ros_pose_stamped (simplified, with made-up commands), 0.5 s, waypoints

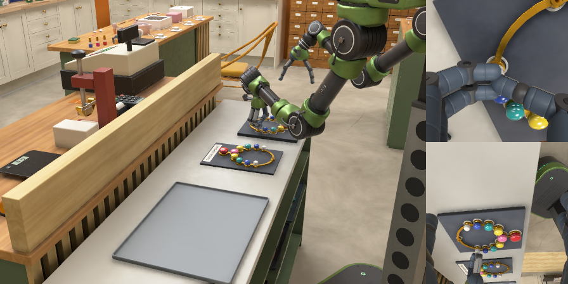R 700 -231 992, -14 22 -97, -84 -54 0, 126, tips 0 -75 146, 12 74 147, -12 74 147. L 612 89 862, 0 3 -100, 17 -98 -3, 0, tips 0 3 128, 12 -5 130, -12 -4 130. Base. Camera -712 1380 1608, 72 -57 -41, -62 -79 0
right_pose: {position: {x: 0.6999, y: -0.2310, z: 0.9917}, orientation: {x: -0.871, y: 0.474, z: 0.115, w: 0.062}}
right_gripper: {position: 0.1261}
right_thumb: {thumb_x: 0.0000, thumb_y: -0.0749, thumb_z: 0.1456}
right_index: {index_x: 0.0115, index_y: 0.0736, index_z: 0.1467}
right_middle: {middle_x: -0.0115, middle_y: 0.0736, middle_z: 0.1467}
left_pose: {position: {x: 0.6121, y: 0.0887, z: 0.8617}, orientation: {x: -0.996, y: -0.088, z: 0.001, w: 0.013}}
left_gripper: {position: 0.0000}
left_thumb: {thumb_x: 0.0000, thumb_y: 0.0031, thumb_z: 0.1279}
left_index: {index_x: 0.0115, index_y: -0.0050, index_z: 0.1295}
left_middle: {middle_x: -0.0115, middle_y: -0.0036, middle_z: 0.1299}
base: {forward: 0.0000, left: 0.0000, turn_left: 0.000}

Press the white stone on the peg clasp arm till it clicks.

right_pose: {position: {x: 0.6999, y: -0.2308, z: 0.9916}, orientation: {x: -0.871, y: 0.474, z: 0.116, w: 0.062}}
left_pose: {position: {x: 0.6123, y: 0.0891, z: 0.8564}, orientation: {x: -0.996, y: -0.088, z: 0.002, w: 0.013}}
left_thumb: {thumb_x: 0.0000, thumb_y: 0.0001, thumb_z: 0.1260}
left_index: {index_x: 0.0115, index_y: -0.0024, index_z: 0.1282}
left_middle: {middle_x: -0.0115, middle_y: 0.0002, middle_z: 0.1276}
base: {forward: 0.0001, left: 0.0000, turn_left: 0.000}
